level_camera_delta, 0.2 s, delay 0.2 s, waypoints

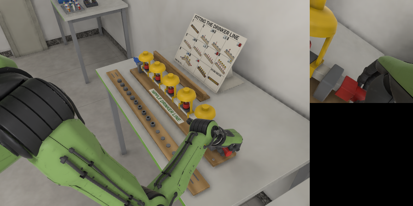R 216 721 587, 9 99 5, 90 -10 43, 23, tips 15 28 124, 25 65 126, 7 66 125, -10 43 56. Base. Camera 786, -4 63 77, 100 7 0

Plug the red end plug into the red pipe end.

R501499496502500498485t508540481i495477491m499481492r500499501 B500500501
